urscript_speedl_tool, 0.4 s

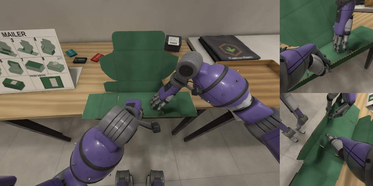R 158 437 247, 48 88 0, -88 48 2, 29, tips 56 104 74, 26 144 97, 4 153 102, -18 145 97. L -3 424 172, 14 99 -3, 0 -3 -100, 0, tips 18 -37 125, 28 -49 125, 8 -51 124, -10 -43 56. Base. Head 0 55. Camera 1261, 0 82 57, 100 0 0

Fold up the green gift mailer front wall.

speedl(in_tool([0.000, 0.000, 0.000, 0.00, 0.00, 0.00]), a=5) # right
rq_move(180) # right
set_thumb([0.000, 0.000, 0.000]) # right
set_index([0.000, 0.000, 0.000]) # right
set_middle([0.000, 0.000, 0.000]) # right
set_ring([0.000, 0.000, 0.000]) # right
speedl(in_tool([0.002, -0.030, -0.007, -0.53, 0.18, -0.07]), a=5) # left
rq_move(255) # left
set_thumb([0.000, 0.000, 0.000]) # left
set_index([0.000, 0.003, 0.000]) # left
set_middle([0.000, 0.000, 0.000]) # left
set_ring([0.000, 0.000, 0.000]) # left
set_base([0.000, 0.000, 0.000])
set_head([0.00, 0.00])
